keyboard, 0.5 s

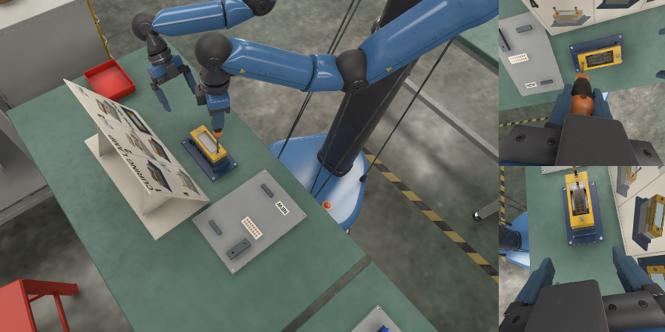R -163 871 704, 37 82 -44, -76 0 -65, 92. L -45 749 548, 0 100 -1, -26 1 96, 31. Base. Camera 1824, 5 88 48, 100 -5 0

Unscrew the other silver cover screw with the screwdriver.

L> d1 q29 x30
